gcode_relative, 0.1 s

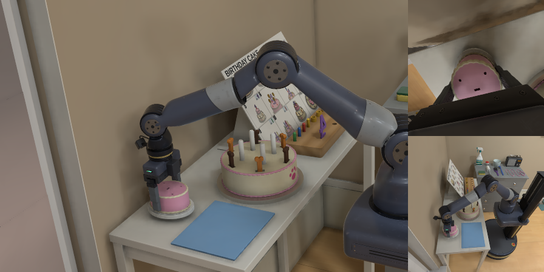R 617 240 882, 0 0 -100, 0 -100 0, 89. Base. Camera -323 1450 1740, 50 -76 -41, -85 -51 -11

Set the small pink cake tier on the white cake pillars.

G91 G1 X-0.1 Y-0.4 Z2.3 A0.0 B0.0 C0.0 S86.3
